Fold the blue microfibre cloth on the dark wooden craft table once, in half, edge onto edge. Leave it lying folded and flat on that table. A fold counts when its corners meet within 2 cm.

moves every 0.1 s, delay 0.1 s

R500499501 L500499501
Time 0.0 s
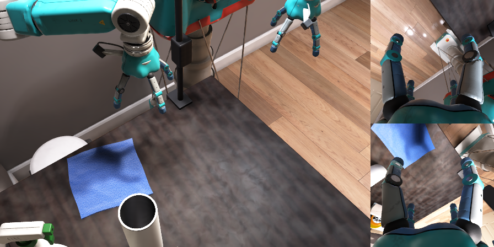C553 R473661389499600499580501560126t500427623i572500623m500572623r428500623e405624409 L566661434499600501420500440126t500573623i573500623m500427623r427500623e614616488

Ri502500499r498500499
Ri509500496r491500496
Ri512500494r488500494
Ri520500487r480500487
L499498500
Ri511500492r489500492
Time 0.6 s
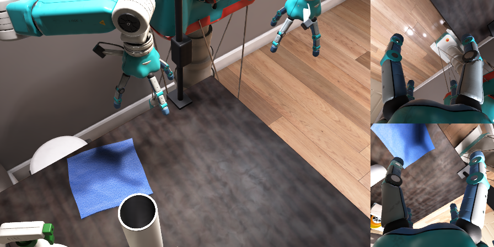C553 R473661389499600499580501560126t500427623i588500615m500572623r412500615e405624408 L567661434499600501420500440126t500573623i573500623m500427623r427500623e614616488

Ri506500496r494500496
hold
Rt500501500m500499500
R494502497500501500500t500509500m500491500
R486506492500502500500t500512500m500488500
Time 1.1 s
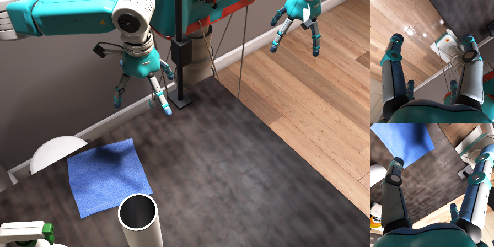C553 R473662389499600499580501560126t500428623i595500610m500571623r405500610e405624408 L566661433499600501420500440126t500573623i573500623m500427623r427500623e614616488

R477512486500503500500t500511500m500489500
R470518481500504500500t500508499m500490499
R466520478500505500500t500506500m500489500e498452529
R466520478500505499500t500505500m500489500e502465520 L500499501
R466521478499505499500t500506500m500488500
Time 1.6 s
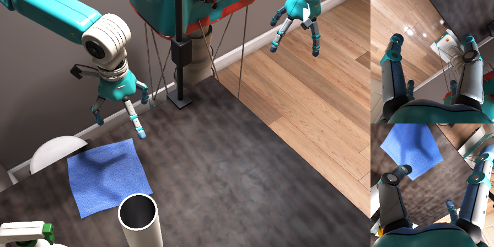C553 R458671379499600500584501554095t500444623i595500610m500553623r405500610e401608420 L566661434499600501420500440126t500573623i573500623m500427623r427500623e614616488

R466522478499505500500t500507500m500489500
R466523478500505500500t500508500m500488500
R467523478500505500500t500508500m500488500
R467524479500505500500t500508500m500488500
R468525480500504500500t500508500m500487500
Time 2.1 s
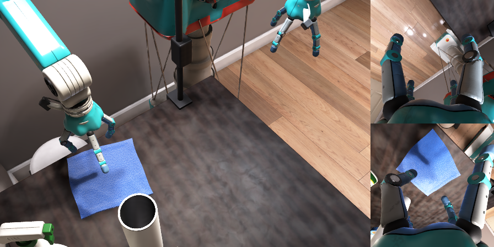C553 R440684366500600500589500546067t500455623i595500610m500536624r405500610e401605422 L566661433499600501420500440126t500573623i573500623m500427623r427500623e614616488

R469527480500504501500t500512500m500487500
R470528481499505501500t500512500m500487500
R476527485499505500500t500512500m500494500
R485524491500503500500t500513500m500495500
R492516496500502500500t500508500m500497499
